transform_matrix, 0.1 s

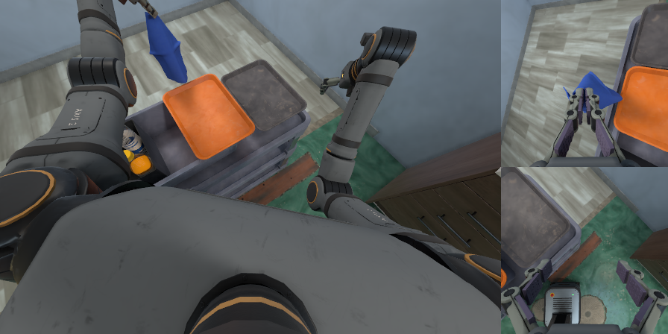R 583 -191 1102, 44 -5 -90, -1 -100 5, 106. L 740 496 1181, 58 5 -82, -44 -82 -36, 3. Camera 110 13 1526, 35 7 -93, 20 -98 0
right matrix: 0.898 -0.012 0.440 0.583 0.013 -0.998 -0.054 -0.191 0.440 0.055 -0.896 1.102; gripper: 0.106
left matrix: 0.693 -0.435 0.575 0.740 -0.563 -0.825 0.055 0.496 0.450 -0.362 -0.816 1.181; gripper: 0.003

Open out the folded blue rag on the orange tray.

left matrix: 0.695 -0.433 0.574 0.740 -0.562 -0.825 0.057 0.496 0.449 -0.363 -0.817 1.181
